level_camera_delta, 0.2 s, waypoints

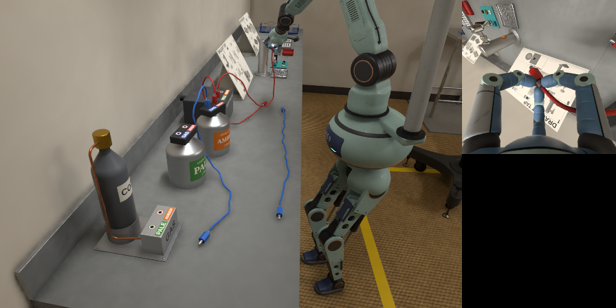R 224 421 1708, -11 76 64, -67 42 -61, 10, tips 0 -14 131, 11 6 130, -10 6 131. Base. Camera 1516, 0 53 85, 100 -1 0

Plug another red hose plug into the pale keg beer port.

R465468382497507530490t500509495i488493492m512493492
